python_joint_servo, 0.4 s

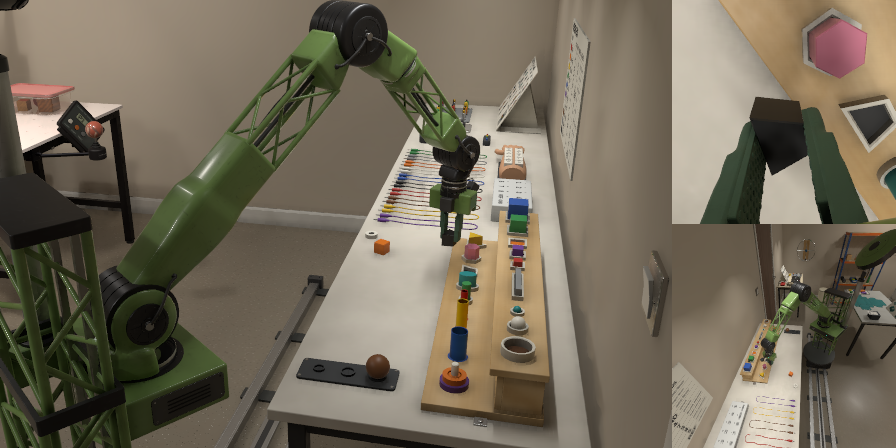R joints 1 44 94 0 42 -19, 918 -19 78, 0 0 -100, 31 -95 0, 27. Torso joints 550. Base. Camera -374 -1151 826, 58 72 -38, 78 -63 0
arm.servo_j([0.022, 0.776, 1.633, 0.003, 0.734, -0.336])
arm.gripper.move(0.027)
torso.move(0.550)
base.move(0.000, 0.000, 0.000)

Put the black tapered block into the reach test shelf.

arm.servo_j([0.120, 0.772, 1.673, 0.006, 0.698, -0.770])
arm.gripper.move(0.017)
